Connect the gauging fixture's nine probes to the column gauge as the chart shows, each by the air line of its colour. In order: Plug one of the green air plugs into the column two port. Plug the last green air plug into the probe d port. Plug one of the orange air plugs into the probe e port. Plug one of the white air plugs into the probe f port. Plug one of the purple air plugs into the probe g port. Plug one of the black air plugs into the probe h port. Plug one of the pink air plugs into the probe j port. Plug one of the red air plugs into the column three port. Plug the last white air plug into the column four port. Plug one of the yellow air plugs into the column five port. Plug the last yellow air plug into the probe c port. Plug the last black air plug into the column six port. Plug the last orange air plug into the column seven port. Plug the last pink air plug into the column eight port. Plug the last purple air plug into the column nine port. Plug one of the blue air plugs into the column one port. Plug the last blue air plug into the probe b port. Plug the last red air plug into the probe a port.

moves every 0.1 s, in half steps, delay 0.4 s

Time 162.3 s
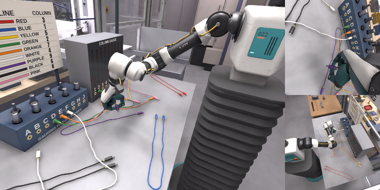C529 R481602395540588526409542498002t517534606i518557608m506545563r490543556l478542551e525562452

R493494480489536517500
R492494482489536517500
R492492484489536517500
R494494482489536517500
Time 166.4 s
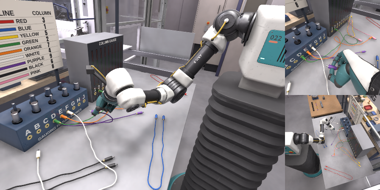C529 R460598377448584483507524597002t517534606i518557608m506545562r490543556l478542551e543579405

B541518454
B535516461
B530513468
B523510475
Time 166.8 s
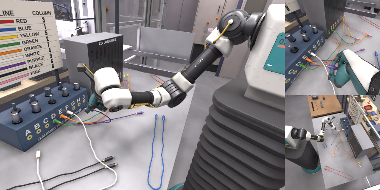C529 R453598382446584491522524594002t517534606i518557608m506545562r490543556l478542551e540579396

B515507483
B507504491
hold
hold
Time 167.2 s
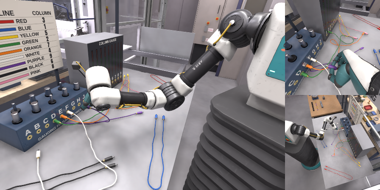C529 R449598386446584498534524591002t517534606i518557608m506545562r490543556l478542551e537579390

hold
hold
hold
hold
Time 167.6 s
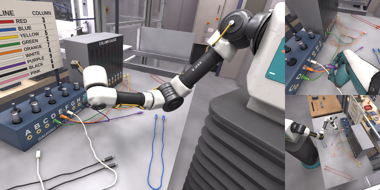C529 R448598388446584500537524590002t517534606i518557608m506545562r490543556l478542551e537579389

hold
hold
hold
R495510513
